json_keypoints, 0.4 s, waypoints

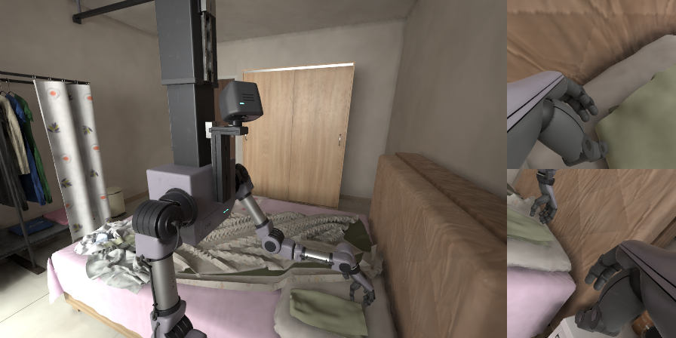R 525 -159 627, 34 34 -88, 62 62 48, 39, tips 15 20 124, 23 74 125, 5 74 125, -13 74 122, -34 75 109. L 620 287 582, -11 -1 -99, -99 -5 11, 38, tips 15 -21 124, 23 -73 125, 5 -73 125, -13 -74 122, -34 -74 109. Base. Camera 474 -603 1380, -37 89 -25, 92 39 1
{"right": {"points": [485.1, -200.0, 732.2, 507.0, -177.7, 612.6, 544.0, -140.9, 641.0], "thumb": [14.7, 19.7, 124.2], "index": [22.9, 74.1, 125.2], "middle": [5.0, 74.1, 125.4], "ring": [-13.2, 74.5, 121.6], "little": [-33.9, 74.8, 109.2]}, "left": {"points": [634.1, 287.2, 701.4, 591.8, 285.1, 585.5, 648.9, 288.1, 578.9], "thumb": [15.1, -20.6, 124.4], "index": [22.9, -73.4, 125.1], "middle": [5.0, -72.9, 125.3], "ring": [-13.2, -74.0, 121.9], "little": [-33.8, -74.4, 108.9]}, "base": [0.0, 0.0, 0.000]}

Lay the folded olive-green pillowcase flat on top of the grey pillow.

{"right": {"points": [485.1, -200.2, 732.3, 507.2, -177.7, 612.8, 543.8, -141.3, 640.9], "thumb": [14.8, 19.7, 124.2], "index": [22.5, 74.2, 125.2], "ring": [-12.8, 74.6, 121.5], "little": [-33.9, 75.0, 109.2]}, "left": {"points": [635.7, 289.6, 675.9, 592.9, 286.7, 560.3, 649.7, 289.6, 553.3], "thumb": [15.0, -21.3, 124.4], "index": [23.0, -74.2, 125.1], "ring": [-13.3, -73.8, 122.0], "little": [-34.0, -74.2, 108.9]}, "base": [0.0, 0.2, 0.000]}
